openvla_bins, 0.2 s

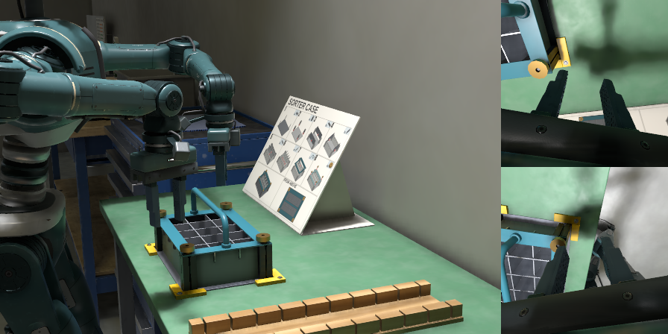R -147 87 1252, 3 97 23, -75 17 -63, 41. L -66 25 1635, 3 97 23, 4 -23 97, 41. Base. Camera 529, -3 -97 -23

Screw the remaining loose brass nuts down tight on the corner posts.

117 123 110 128 128 128 96 123 120 157 128 128 128 96 128 128 128
